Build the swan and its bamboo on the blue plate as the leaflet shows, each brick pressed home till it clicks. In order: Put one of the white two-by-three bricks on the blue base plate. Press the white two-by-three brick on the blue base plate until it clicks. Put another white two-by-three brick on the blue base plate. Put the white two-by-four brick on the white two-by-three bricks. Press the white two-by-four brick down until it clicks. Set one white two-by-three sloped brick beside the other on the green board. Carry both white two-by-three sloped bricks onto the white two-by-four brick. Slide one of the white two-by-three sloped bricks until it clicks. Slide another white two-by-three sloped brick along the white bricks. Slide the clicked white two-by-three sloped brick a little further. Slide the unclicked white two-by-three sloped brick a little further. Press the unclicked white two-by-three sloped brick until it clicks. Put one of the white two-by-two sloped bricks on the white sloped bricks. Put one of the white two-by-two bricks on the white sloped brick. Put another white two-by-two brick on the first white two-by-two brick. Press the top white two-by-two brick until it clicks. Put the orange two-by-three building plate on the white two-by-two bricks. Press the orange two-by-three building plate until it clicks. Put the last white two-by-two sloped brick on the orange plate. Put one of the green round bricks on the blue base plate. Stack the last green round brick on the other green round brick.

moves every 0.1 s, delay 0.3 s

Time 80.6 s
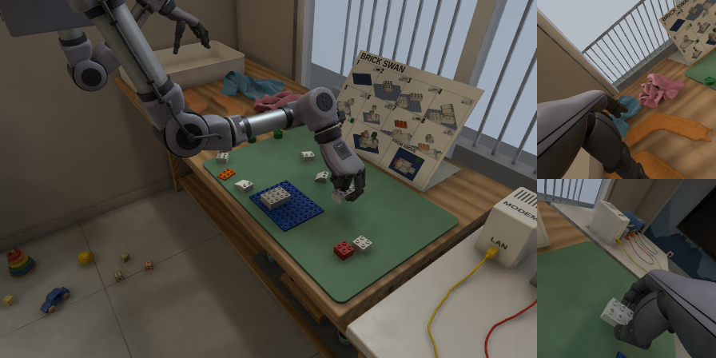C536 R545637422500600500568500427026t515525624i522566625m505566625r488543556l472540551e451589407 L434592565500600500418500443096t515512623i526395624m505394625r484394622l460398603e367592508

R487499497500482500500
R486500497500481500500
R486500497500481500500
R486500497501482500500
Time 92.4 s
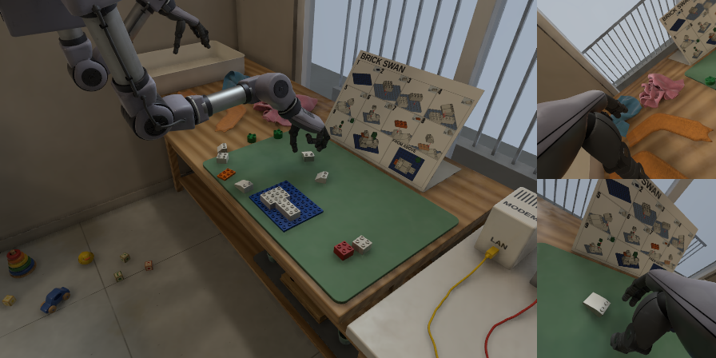C536 R528638474500600500598500519054t514512624i524582625m505582625r489540566l473538559e432589432 L434592565500600500418500443096t515512623i526395624m505394625r484394622l460398603e367592508

hold
hold
R501500498 B500501500
R502500497 B500502500
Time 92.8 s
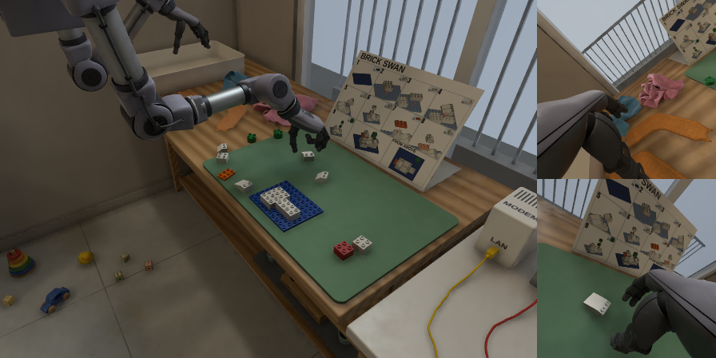C536 R527638474500600500598500519054t514512624i524582625m505582625r489540566l473538559e432589432 L434592565500600500418500443096t515512623i526395624m505394625r484394622l460398603e367592508

R502500497 B500504500
R503500496 B500506500
R504500494 B500508500
R505500493 B500509500
R506500491 B500510500
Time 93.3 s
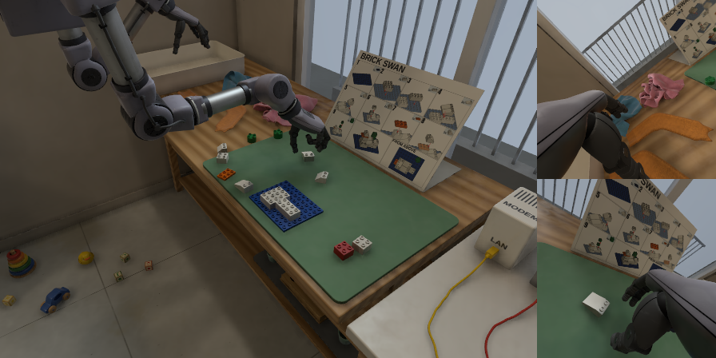C536 R528638474500600500598500519054t514512624i524582625m505582625r489540566l473538559e432589432 L434592566500600500418500443096t515512623i526395624m505394625r484394622l460398603e366592509

R507500490 B500512500
R507500490 B500513500
R508500489 B500514500
R509500488 B500515500
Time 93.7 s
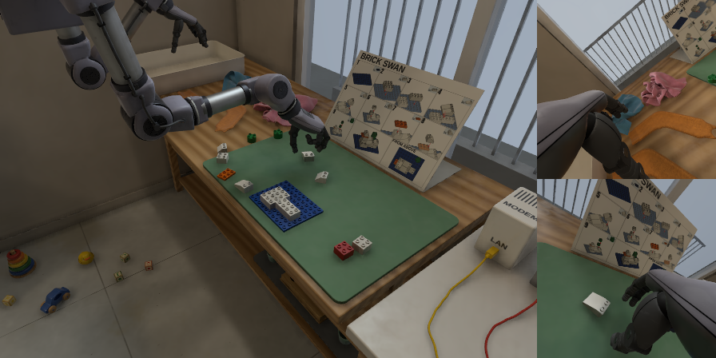C536 R528638474500600500598500519054t514512624i524582625m505582625r489540566l473538559e431590432 L431592569500600500418500443096t515512623i526395624m505394625r484394622l460398603e364592513

R509500487 B500516500
R509500487 B500516500
R509500486 B500516500
R510500486 B500517500
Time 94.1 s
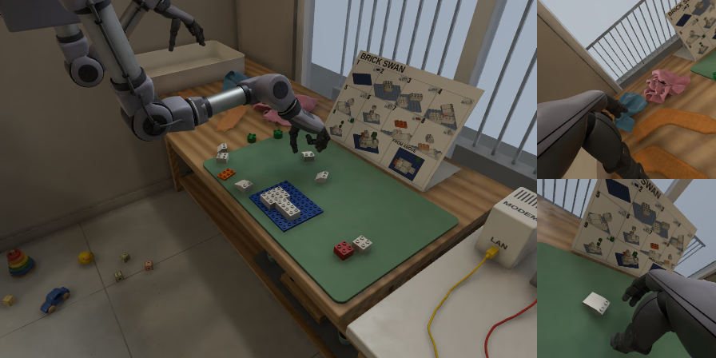C536 R528638474500600500598500519054t514512624i524582625m505582625r489540566l473538559e431590433 L428592574500600500418500443096t515512623i526395624m505394625r484394622l460398603e360592518

R510500486 B500517500
R509500488 B500516500
R510500486 B500516500
R509500487 B500516500
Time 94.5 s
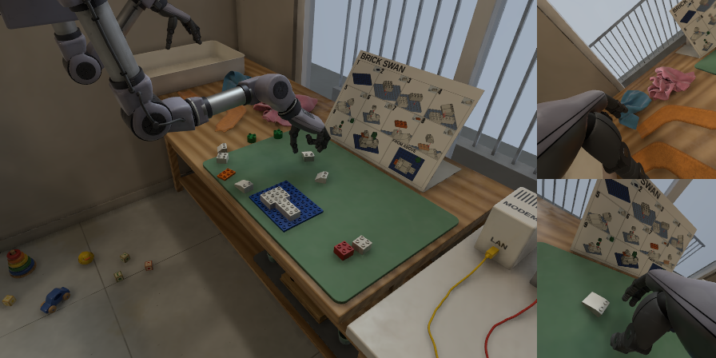C536 R528638474500600500598500519054t514512624i524582625m505582625r489540566l473538559e431591434 L424592580500600500418500443096t515512623i526395624m505394625r484394622l460398603e356592524

R508500488 B500515500
R508500489 B500514500
R508500489 B500513500
R507500490 B500511500
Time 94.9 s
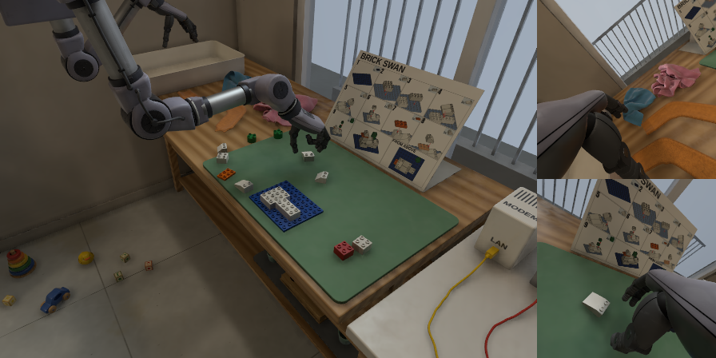C536 R528638474500600500598500519054t514512624i524582625m505582625r489540566l473538559e430590434 L420592586500600500418500443096t515512623i526395624m505394625r484394622l460398603e352592529

R505500492 B500510500
R505499492 B500509500
R504500494 B500508500
R503500495 B500506500
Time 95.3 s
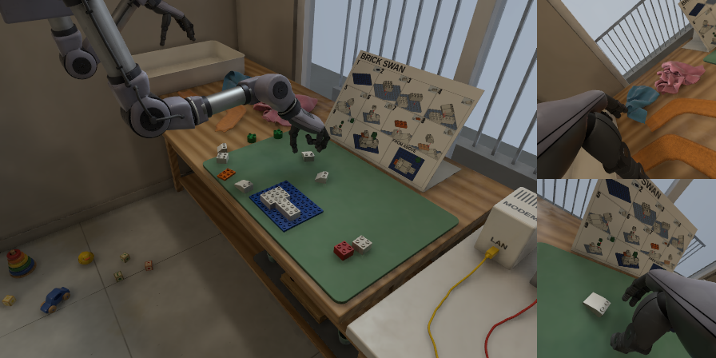C536 R528638474500600500598500519054t514512624i524582625m505582625r489540566l473538559e430590435 L417592590500600500418500443096t515512623i526395624m505394625r484394622l460398603e350592534

R503500496 B500504500
hold
hold
hold
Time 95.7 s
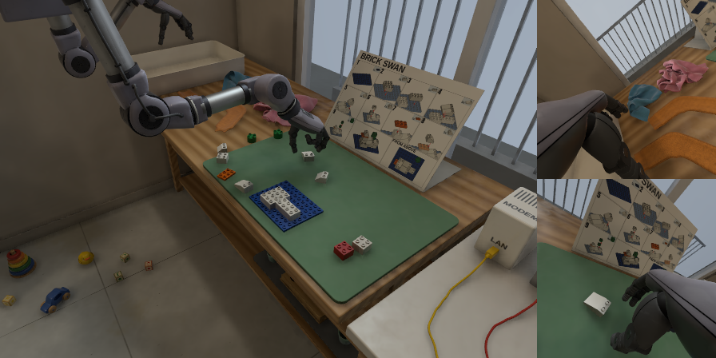C536 R527638474500600500598500519054t514512624i524582625m505582625r489540566l473538559e430590435 L415592593500600500418500443096t515512623i526395624m505394625r484394622l460398603e348592536

R502500505500501500500
R504501512500502500500
R505504518500503500500
R505507520500504500500
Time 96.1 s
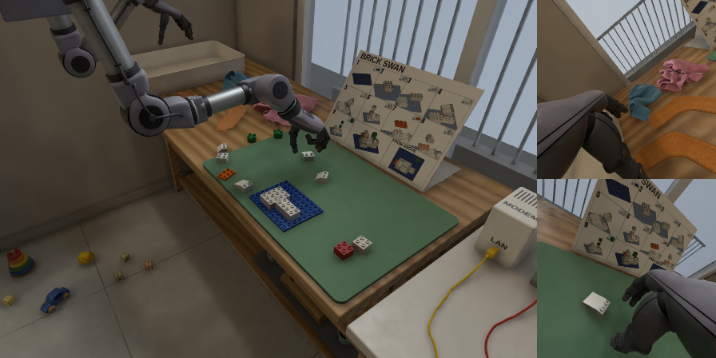C536 R528638474500600500598500519054t514512624i524582625m505582625r489540566l473538559e430589436 L415592593500600500418500443096t515512623i526395624m505394625r484394622l460398603e348592536

R504511518500505500500
R503515515500505500500
R502518510
R501519506
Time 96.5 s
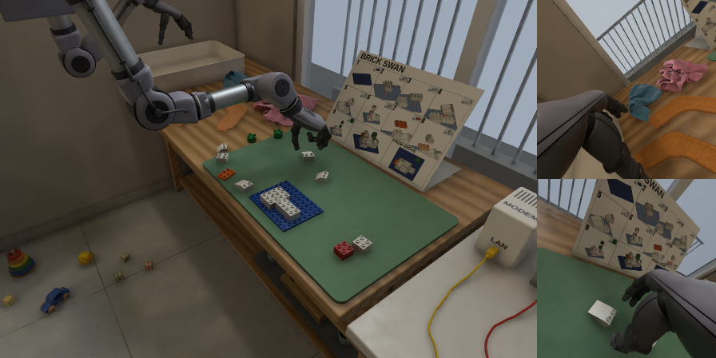C536 R530640481500600500599500514054t514512624i524582625m505582625r489540566l473538559e432588445 L415592593500600500418500443096t515512623i526395624m505394625r484394622l460398603e348592536

R501517501
R500512499
R500506499
hold
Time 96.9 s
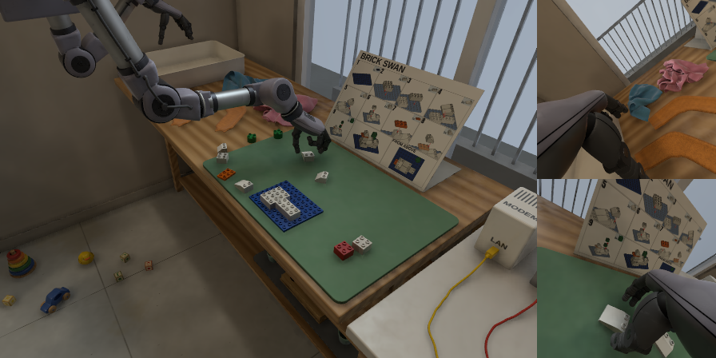C536 R531648485500600500599501511054t514512624i524582625m505582625r489540566l473538559e434588449 L415592593500600500418500443096t515512623i526395624m505394625r484394622l460398603e348592536

hold
hold
Rt501504500i500497500m500496500
Rt501506500i500495500m500495500
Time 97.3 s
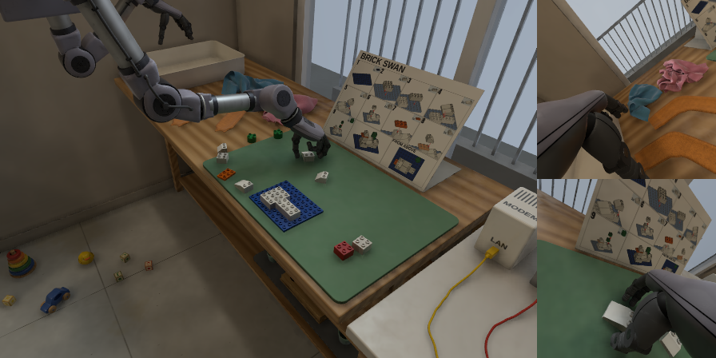C536 R531650485500600500599500511054t514512624i524582625m505582625r489540566l473538559e434587449 L415592593500600500418500443096t515512623i526395624m505394625r484394622l460398603e348592536

Rm500495500
Rt500504500i500495500m500495500
Rt500504500i500495500m500495500
Rt500504500i499495500m500495500
Rt500504500i499495500m500495500
